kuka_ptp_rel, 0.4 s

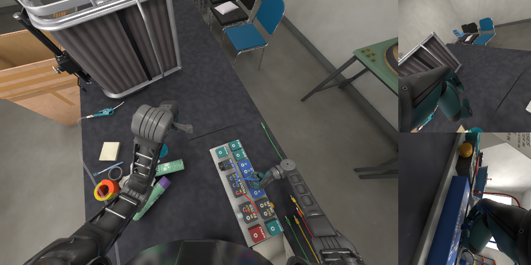R joints -14 35 -5 76 93 -99 163, 250 -292 56, 28 80 -53, -94 34 0, 1, tips 16 36 105, 18 59 109, 6 45 63, -11 43 56. L joints 20 1 -27 131 -7 -115 23, 450 91 419, 0 0 -100, -100 0 0, 11, tips 18 -28 106, 18 -65 107, 6 -43 75, -10 -41 66. Torso joints 506. Base. Head 0 69. Camera 216 0 894, 36 0 -93, 0 -100 0

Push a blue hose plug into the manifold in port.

R: GRIP(7.8)
R: SET_thumb({thumb_x -2.3, thumb_y -23.6, thumb_z 10.1})
R: SET_index({index_x -5.2, index_y 24.7, index_z 10.7})
R: SET_middle({middle_x 0.0, middle_y -2.4, middle_z 9.5})
R: SET_ring({ring_x 0.5, ring_y -1.6, ring_z 7.6})
L: PTP_REL {A1 -0.06, A2 0.05, A3 0.02, A4 0.06, A5 0.01, A6 0.00, A7 -0.01}
L: GRIP(11.3)
